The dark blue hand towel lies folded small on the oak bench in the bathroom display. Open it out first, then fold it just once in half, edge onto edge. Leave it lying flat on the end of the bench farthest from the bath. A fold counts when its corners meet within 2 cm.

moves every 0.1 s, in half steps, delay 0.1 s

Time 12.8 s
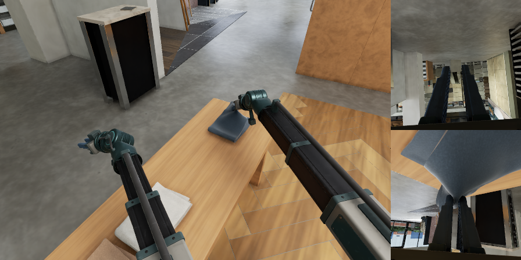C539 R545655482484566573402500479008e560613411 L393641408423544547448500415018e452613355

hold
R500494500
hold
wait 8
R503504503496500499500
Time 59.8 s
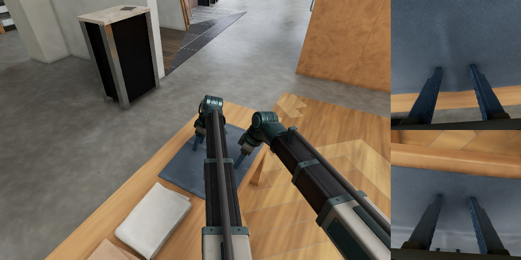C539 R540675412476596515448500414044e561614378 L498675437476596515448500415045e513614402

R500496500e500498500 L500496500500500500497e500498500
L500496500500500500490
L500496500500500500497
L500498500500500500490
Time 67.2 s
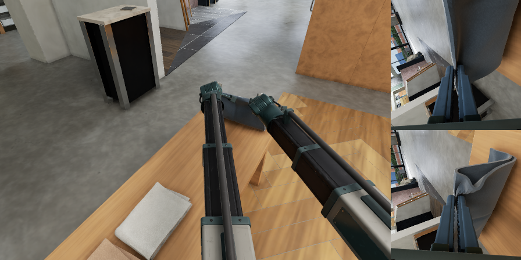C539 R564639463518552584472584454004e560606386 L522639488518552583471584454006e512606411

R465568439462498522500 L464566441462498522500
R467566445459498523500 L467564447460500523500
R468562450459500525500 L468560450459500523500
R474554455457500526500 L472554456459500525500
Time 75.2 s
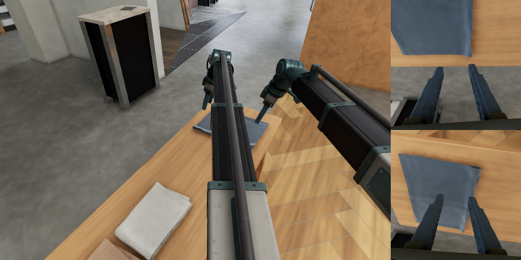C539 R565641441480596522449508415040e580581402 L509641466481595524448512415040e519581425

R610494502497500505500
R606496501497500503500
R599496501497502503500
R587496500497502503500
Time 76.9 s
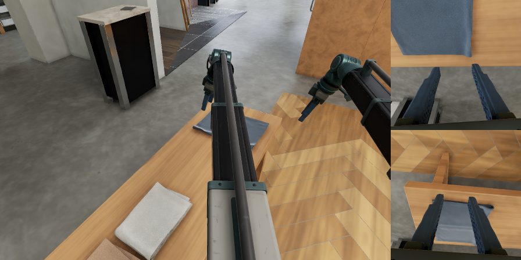C539 R607641442475595516448500415040e618581407 L509641466481595524448511415059e520581426

hold
hold
hold
hold
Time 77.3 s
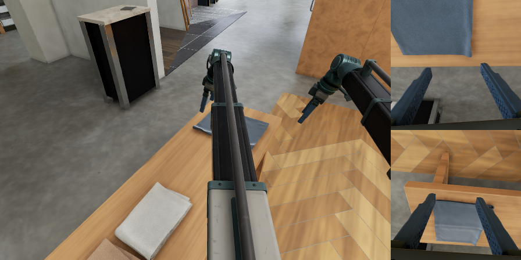C539 R607641442475595516448500415073e618581407 L509641466481595524448511415080e519581426

hold
hold
hold
hold
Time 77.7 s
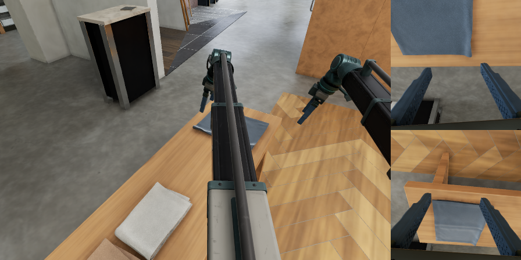C539 R607641442475595516448500415080e618581407 L509641466481595524448511415080e519581426

hold
hold
hold
hold
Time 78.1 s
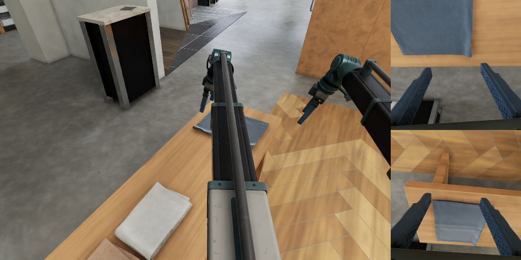C539 R607641442475595516448500415080e618581407 L509641466481595524448511415080e519581426

done
